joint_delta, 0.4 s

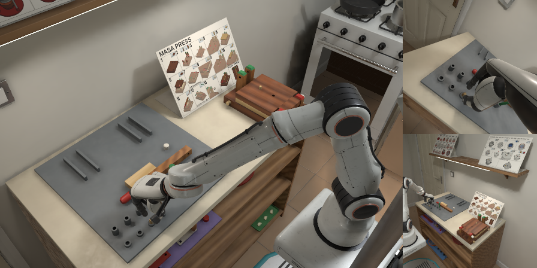R joints -50 17 110 -57 36 67, 501 426 59, 0 1 -100, 98 19 0, 9, tips 21 45 177, 22 89 178, 9 62 105, -14 57 94, -30 56 85. Torso joints 480. Base. Camera -72 761 1070, 51 -50 -71, -70 -72 1

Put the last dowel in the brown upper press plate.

R500512509477484536499i499500500m500500500r500500500l500500499 B500500500
